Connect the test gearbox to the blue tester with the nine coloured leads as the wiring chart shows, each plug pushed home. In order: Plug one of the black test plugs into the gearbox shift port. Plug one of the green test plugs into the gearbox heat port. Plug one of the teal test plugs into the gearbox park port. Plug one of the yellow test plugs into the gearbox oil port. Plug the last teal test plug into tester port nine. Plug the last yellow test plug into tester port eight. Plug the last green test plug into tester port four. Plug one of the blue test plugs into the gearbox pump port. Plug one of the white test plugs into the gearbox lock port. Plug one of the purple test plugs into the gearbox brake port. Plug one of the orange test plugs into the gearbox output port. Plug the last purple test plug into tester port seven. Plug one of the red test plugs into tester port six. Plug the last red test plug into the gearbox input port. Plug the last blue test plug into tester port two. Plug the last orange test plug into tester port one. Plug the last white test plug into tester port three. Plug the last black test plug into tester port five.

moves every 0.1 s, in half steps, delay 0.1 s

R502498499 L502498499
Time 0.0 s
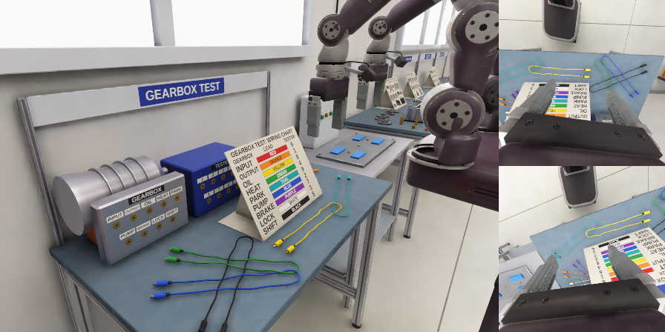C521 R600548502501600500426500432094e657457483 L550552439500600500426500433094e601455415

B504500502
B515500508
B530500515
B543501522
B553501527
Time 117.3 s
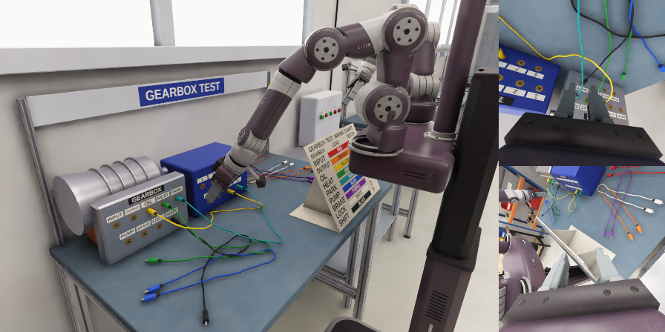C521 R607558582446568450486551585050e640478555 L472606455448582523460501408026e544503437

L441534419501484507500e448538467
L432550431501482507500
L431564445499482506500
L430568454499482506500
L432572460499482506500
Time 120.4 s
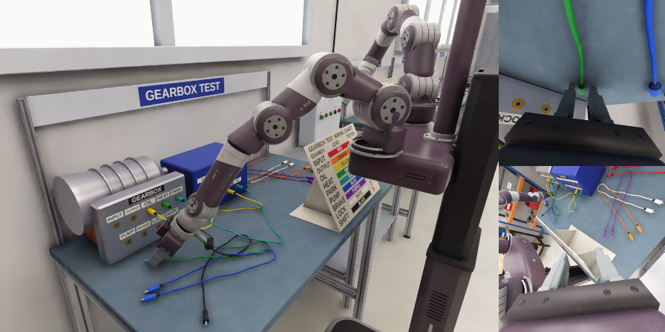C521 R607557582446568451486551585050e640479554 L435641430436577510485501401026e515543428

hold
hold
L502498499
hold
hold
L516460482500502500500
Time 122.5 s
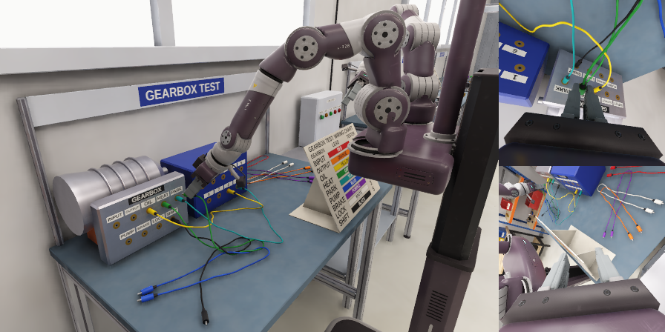C521 R607558582446568451486551585050e639479554 L460603459440577523463499407013e534502439

L559494596501516502500
L560496595500516500500e536496535
L560496595502514499500e526488538
Re500498503 L562496597502514499500e514484543
Re500502500 L562496597502516499500e509482547
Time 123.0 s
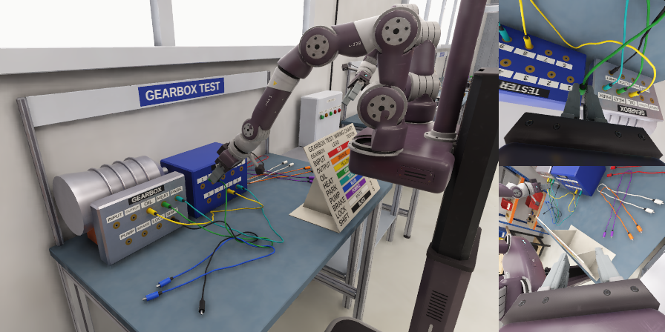C521 R607558582446568450486551585050e639479555 L475602483443577530452500412013e545502448

Re500504497 L560498595502516499500e509484549
L560496595500516500500
L562496597500514500500
L562496597503514500500
L557496588502514499500
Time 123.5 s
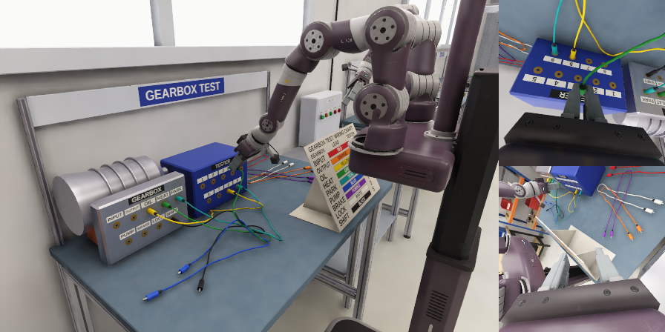C521 R607558582446568451486551585050e639479554 L490601508447577536442499419013e549498460

L538496557502510499500
L516496523
hold
hold
hold
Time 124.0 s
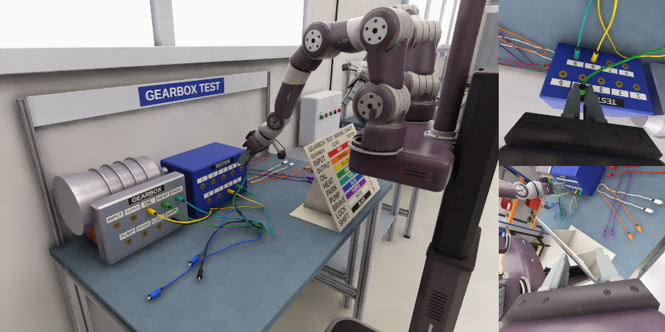C521 R607558582446568451486551585050e640479554 L497601518450577540438500422013e551498467

L502498499
hold
hold
hold
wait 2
L499498496
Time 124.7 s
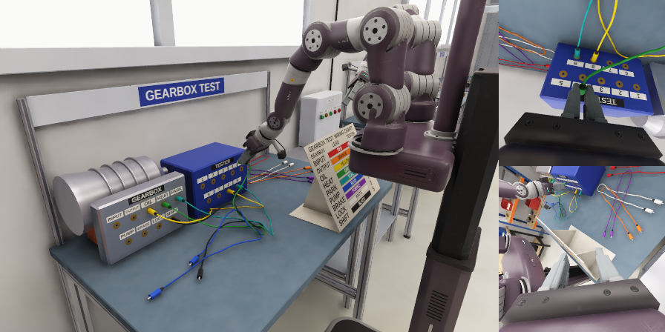C521 R607558582446568451486551585050e640479554 L497601518450577540438500422013e551498467

hold
hold
hold
L497522500500506500500
L493546501500510500500
L490558500500510500500
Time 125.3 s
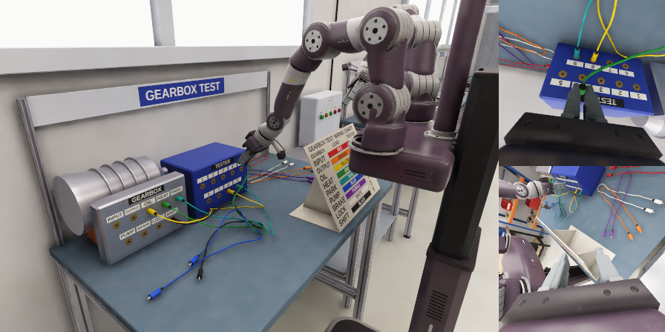C521 R608558582446568451486551585050e640479554 L496603518451577541436500423013e550500467

L488554502500510500500
L488536504
L488516507
L488502507
L489498506
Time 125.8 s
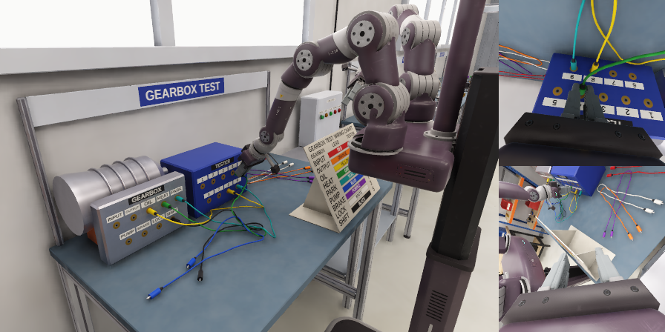C521 R607558582446568451486551585050e640479554 L493614520453577543431500427013e546510469

L489498506
L492500506
L492498503
hold
hold
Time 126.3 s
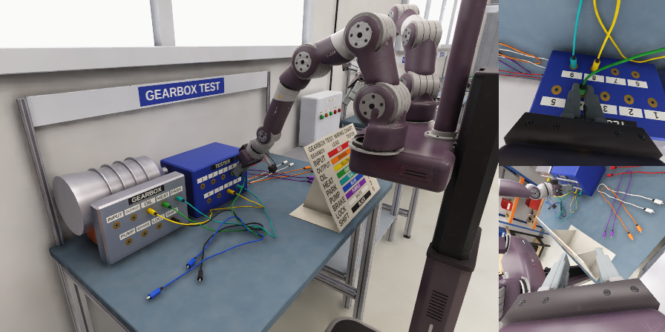C521 R608558582446568451486551585050e639479554 L491614521454577543431500427013e544511470

L491498505501498502500
L489498509500496500500
L486498511
L484496512503498500500
L484496512
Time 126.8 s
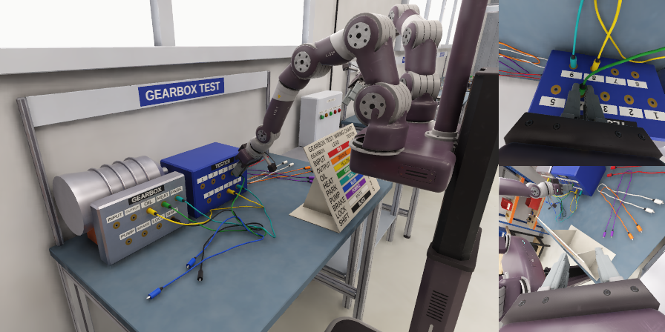C521 R608557582446568451486551585050e640479554 L491614522454579541433500426013e544511471

L484496512
hold
hold
hold
L496496501
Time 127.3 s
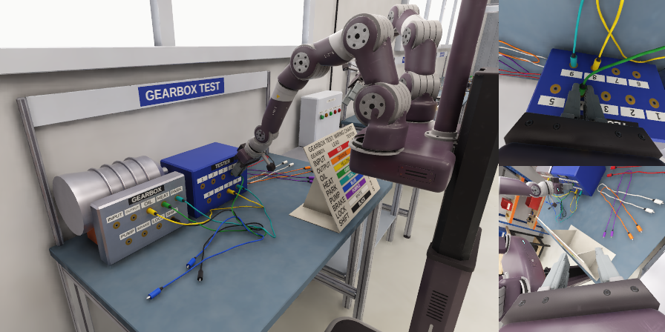C521 R608557582446568451486551585050e639479554 L490614523454579542433500426013e544512471

L505496496
L506496495
L506496495500500500512
hold
hold
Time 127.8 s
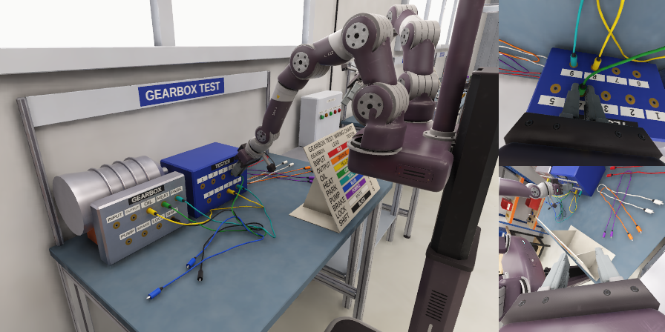C521 R607558583446568450486551585050e639479554 L490614523453578542433500426025e544511470

hold
hold
hold
hold
hold
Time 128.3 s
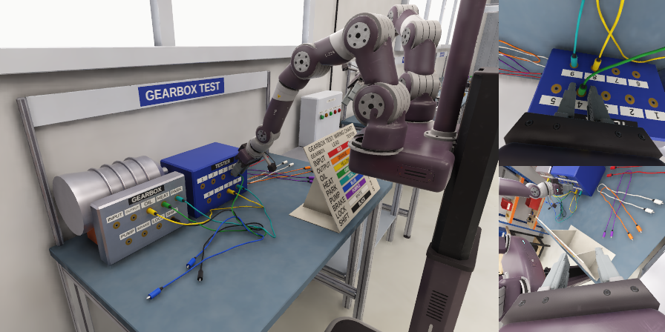C521 R607558582446568451486551585050e640479554 L490614522453578542433500426025e544511470

L518466475500498500500
L533438451500494500500
L525442429499484498500
L505466414498472497500
L489486412496466495500
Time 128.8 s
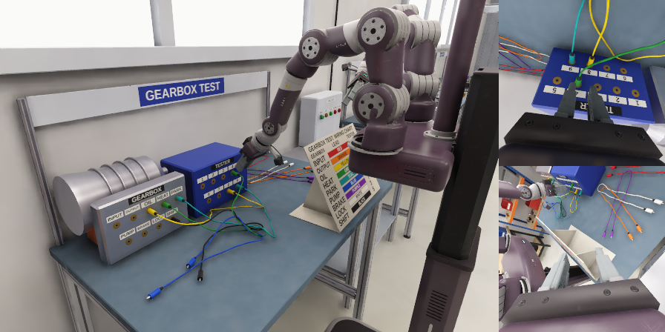C521 R608558582446568450486551585050e640479554 L495605514451578540437500422025e549501465

L480496414496464495500
L481498415495464494500
L484498416497462492500
L488500418497462492500
L492504419497464492500
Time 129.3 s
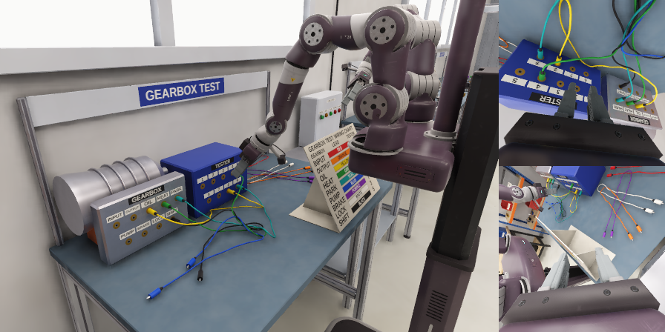C521 R607558582446568450486551585050e639479554 L491603490446582519467501406025e547493459

L493504421497464492500
L493506424497464490500
L496506424498462488500
L499506424498464488503
L499504424498464488500
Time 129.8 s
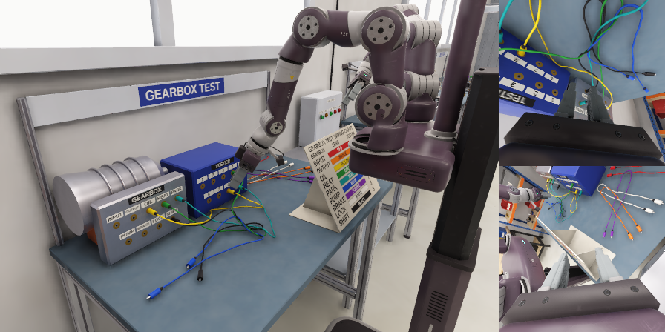C521 R607558582446568451486551585050e640479554 L489605471450587501499501400025e541490456

L500504423500464487500
L503504423502464486500
L504504425502466486500
L503504426503466488500
L504504428503464488500
